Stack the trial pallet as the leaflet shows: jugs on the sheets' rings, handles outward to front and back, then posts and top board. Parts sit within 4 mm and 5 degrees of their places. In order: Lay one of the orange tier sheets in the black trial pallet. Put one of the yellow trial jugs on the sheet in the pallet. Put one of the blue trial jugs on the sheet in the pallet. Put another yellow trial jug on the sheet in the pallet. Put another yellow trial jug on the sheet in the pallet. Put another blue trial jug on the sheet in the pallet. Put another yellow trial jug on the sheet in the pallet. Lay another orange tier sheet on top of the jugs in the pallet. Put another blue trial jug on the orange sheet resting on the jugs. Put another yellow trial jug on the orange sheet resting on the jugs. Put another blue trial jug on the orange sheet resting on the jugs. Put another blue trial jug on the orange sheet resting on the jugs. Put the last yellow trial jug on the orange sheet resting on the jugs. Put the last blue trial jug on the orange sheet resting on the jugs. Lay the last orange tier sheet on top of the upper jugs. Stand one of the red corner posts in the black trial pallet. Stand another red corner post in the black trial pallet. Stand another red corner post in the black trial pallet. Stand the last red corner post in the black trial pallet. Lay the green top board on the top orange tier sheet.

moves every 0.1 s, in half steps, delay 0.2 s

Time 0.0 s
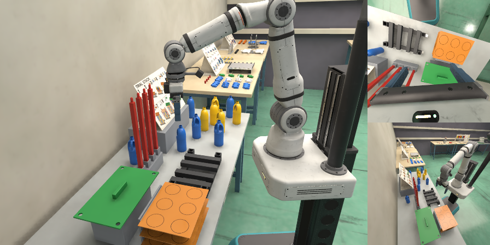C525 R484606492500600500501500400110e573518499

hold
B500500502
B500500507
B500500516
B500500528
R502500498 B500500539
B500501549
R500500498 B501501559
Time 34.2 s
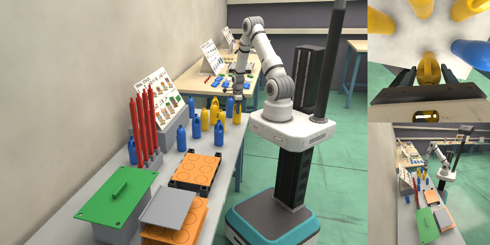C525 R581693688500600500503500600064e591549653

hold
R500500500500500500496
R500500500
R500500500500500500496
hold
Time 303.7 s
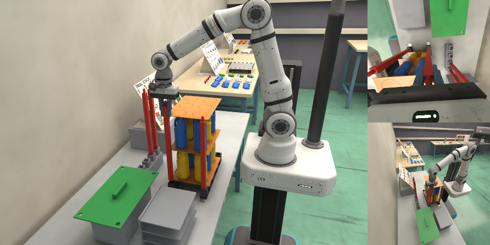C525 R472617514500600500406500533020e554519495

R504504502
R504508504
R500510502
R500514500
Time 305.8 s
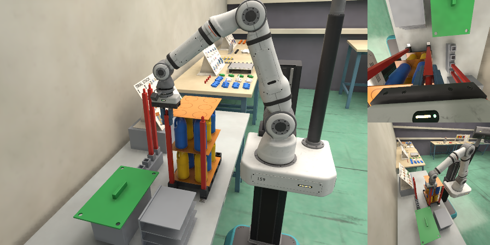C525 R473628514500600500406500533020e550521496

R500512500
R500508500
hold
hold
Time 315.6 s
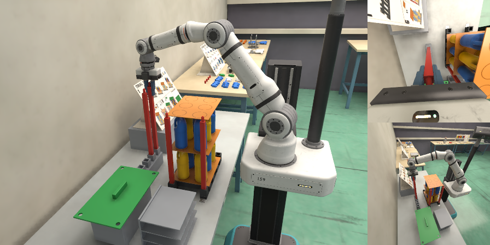C525 R449613571500600500594500467020e527538523

R518446510
R542464518
R562484526
R574496530
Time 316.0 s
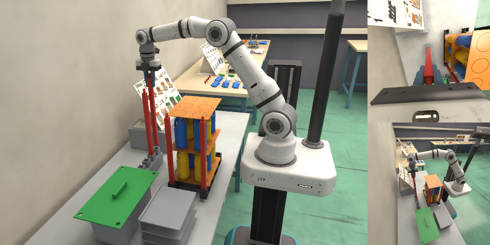C525 R451602572500600500594500467020e529537522

R574498530
R572500530500500500500
R572502534
R572502538
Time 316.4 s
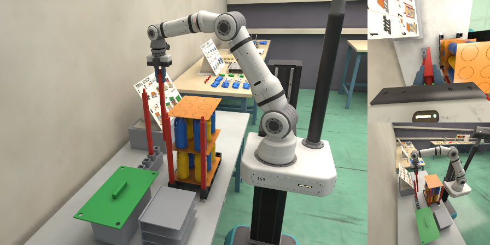C525 R465600578500600500594500467020e538531522

R570504540
R570506538
R570506532
R570504520
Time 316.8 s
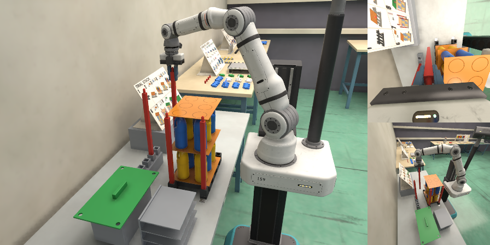C525 R481601587499600499594500467020e548527522

R572504504
R574504488
R576506478
R576510474
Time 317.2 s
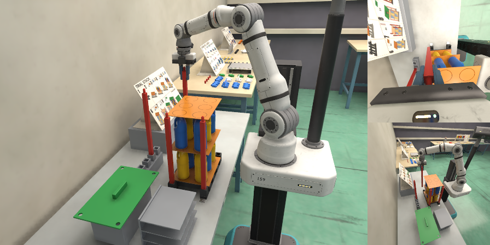C525 R494602590499600499594500467020e554525521

R574510476
R574510476
R574508474
R572508468
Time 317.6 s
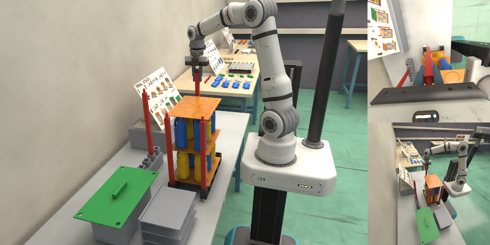C525 R510604585499600500594501467020e563520513

R566510460
R560514454
R552518452
R538524462
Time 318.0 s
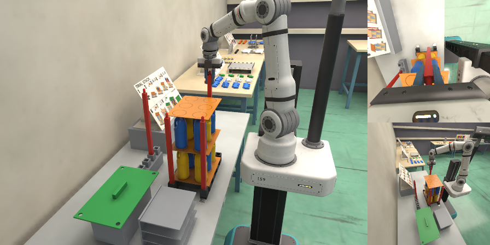C525 R524606579499600500594501467020e571517504

R524532478
R510534492
R504532498
R500524498
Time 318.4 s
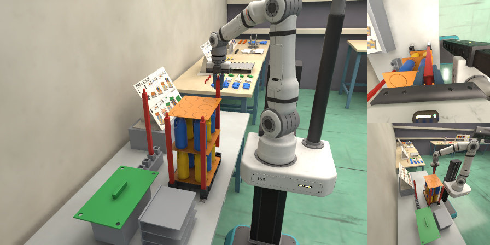C525 R533611571500600500594500467020e576516498

R500516500
hold
hold
hold
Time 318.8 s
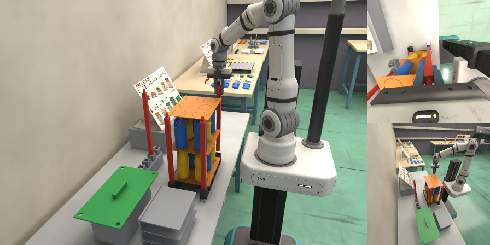C525 R533617571500600500594500467020e575516500

R500502500
R500506500
R500510500
R498512500
R498512500
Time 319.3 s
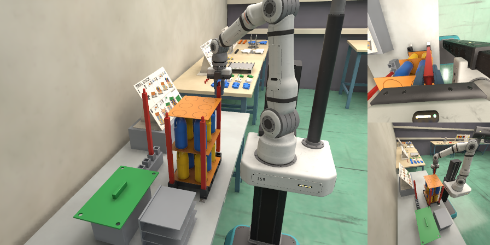C525 R533618571500600500594500467020e575516500

R500512500
R502510500
R500508500
hold
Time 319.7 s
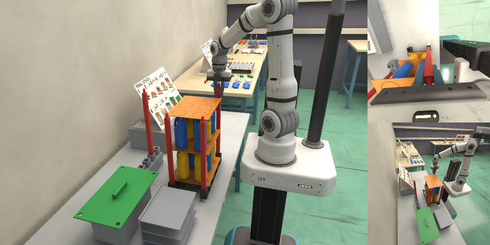C525 R533621571500600500594500467020e574516501

hold
hold
R500502500
R500508500
R500514500
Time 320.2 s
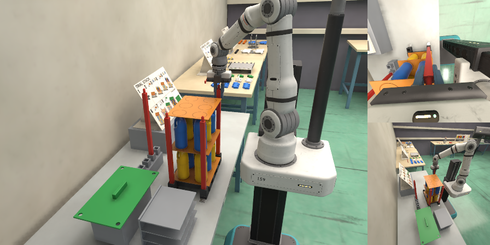C525 R533621571500600500594500467020e574516502

R502520498
R502528498
R502538498
R500546498
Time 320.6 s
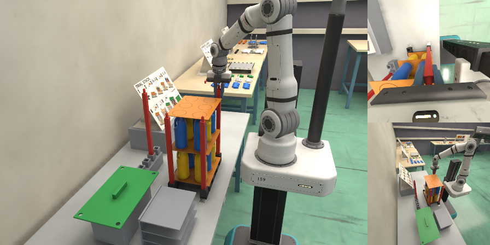C525 R533622571500600500594500467020e574516502

R500548500
R500554500
R500560500
R498500504
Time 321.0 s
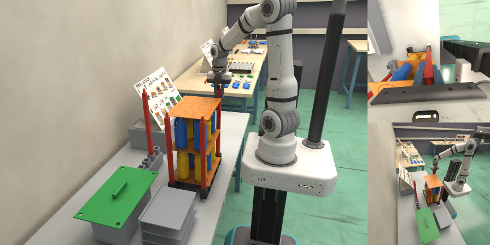C525 R533623571499600500594501467020e573516503

R496488504500500500500
hold
hold
hold
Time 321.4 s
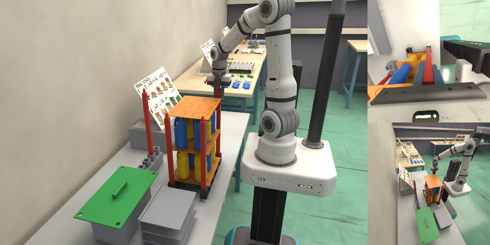C525 R533623572499600500594501467020e573517502

R502500500
R504502498498500500500
R504504498
hold
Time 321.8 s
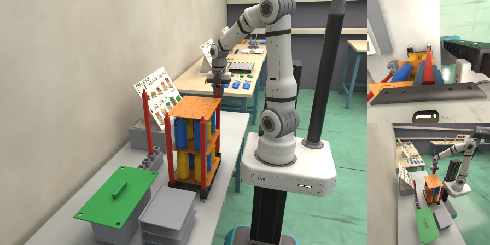C525 R533623572499600500594501467020e573517503

hold
hold
R502502500
R502506500
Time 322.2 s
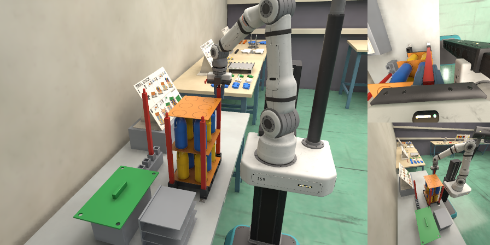C525 R534624572499600499594500467020e573517503

R500510498
R498512498
R498512500
R498512500
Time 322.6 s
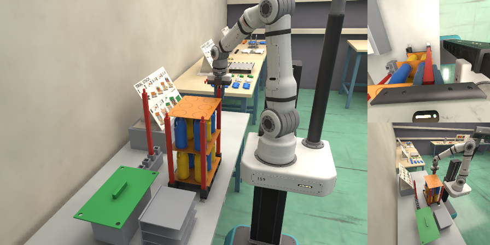C525 R534626571499600499594500467020e573517504

R500510500
R500508498
hold
hold
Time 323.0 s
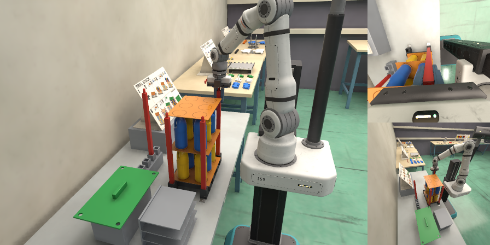C525 R533628572499600499594500467020e572517505

hold
R500502500
R502506500
R502512500
R500516500
R500518500
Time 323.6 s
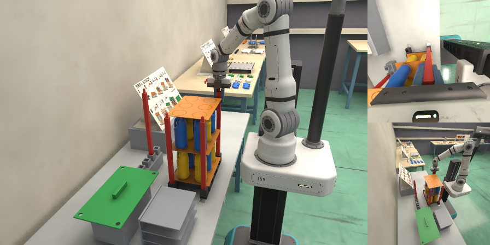C525 R534629571499600499594500467020e572517505

R500518500
R500518500
R498516500
R498512498
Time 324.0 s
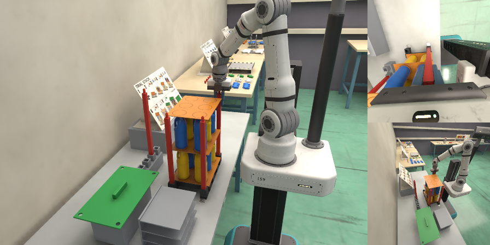C525 R534632571499600499594500467020e571518507

R500506498
R500506498
hold
hold
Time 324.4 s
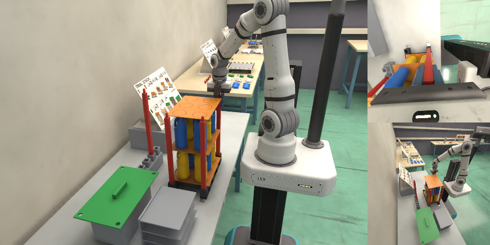C525 R534634571499600500594500467020e570518508

R500502500
R502500500498500500528
hold
hold
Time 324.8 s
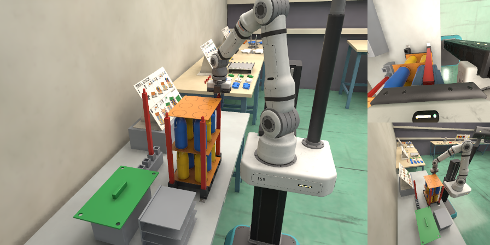C525 R533634571500600499594500467020e570518508

hold
hold
hold
hold
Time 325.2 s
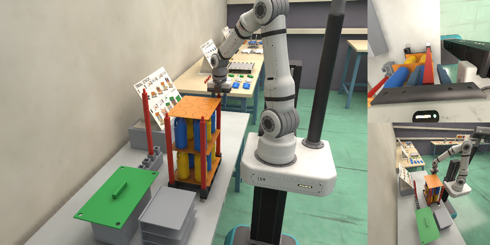C525 R534634571500600499594500467048e570518509

hold
R500492500
R498482502502500500500
R498468502
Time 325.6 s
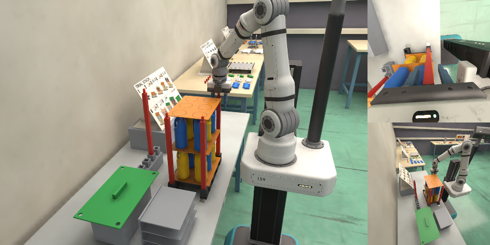C525 R534634571500600499594500467048e570518509

R500458500
R500442500
R500430500
R498418500
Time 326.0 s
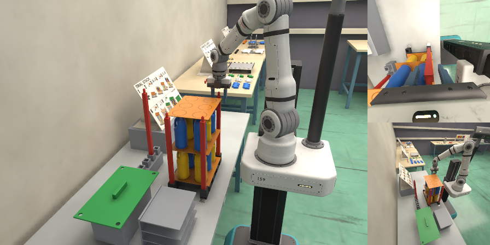C525 R534625572500600500594500467048e573517504

R490414496500500498500
R464428490
R434448486
R414464484
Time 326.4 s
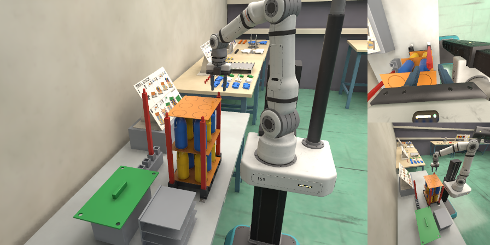C525 R531609571500600500594500467048e576516497

R408468484
R408470482
R408472484
R404476486
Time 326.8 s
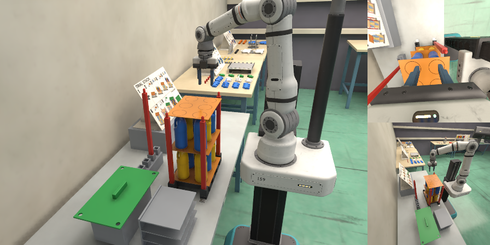C525 R512601567501600500594499467048e571516500

R400480486
R400482484
R400484486
R400486486
